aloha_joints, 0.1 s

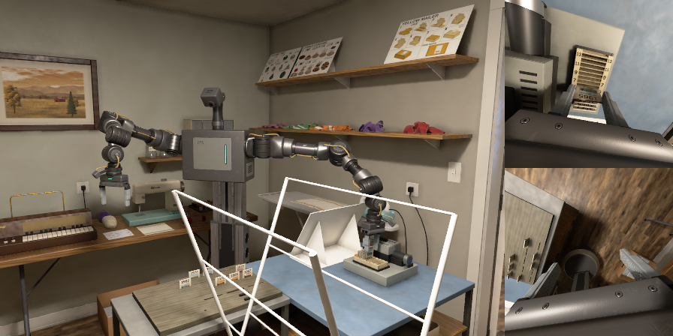R joints 113 27 -118 88 -73 21 150, 579 -255 1146, 0 0 -100, 0 -100 0, 110. L joints 87 94 -131 62 -48 23 -63, 200 801 927, 6 -5 -100, 78 -62 8, 49. Torso joints 873. Base. Camera 1837 760 1502, -94 -30 -14, -30 95 0
[1.526, 1.637, -2.287, 1.077, -0.835, 0.402, -1.096, 0.45, 1.965, 0.469, -2.061, 1.544, -1.276, 0.359, 2.612, 1.00, 0.873, 0.000, 0.000, 0.000]

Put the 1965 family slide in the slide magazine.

[1.524, 1.638, -2.290, 1.082, -0.830, 0.401, -1.092, 0.41, 1.965, 0.470, -2.061, 1.545, -1.276, 0.358, 2.613, 1.00, 0.873, 0.000, 0.000, 0.000]
